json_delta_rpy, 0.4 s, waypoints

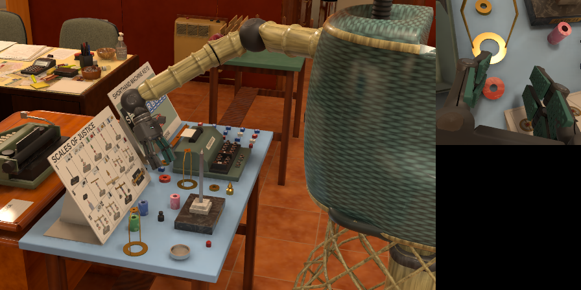R 739 -189 86, -59 17 -79, 27 96 1, 56. Base. Camera -141 1404 997, 35 -83 -42, -92 -40 3

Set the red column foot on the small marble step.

{"arm": {"position": {"x": 9.1, "y": -15.7, "z": -22.0}, "rotation": {"roll": -0.7, "pitch": -0.1, "yaw": 6.0}}, "base": {"forward": 0.1, "left": 0.0, "turn_left": 0.0}}
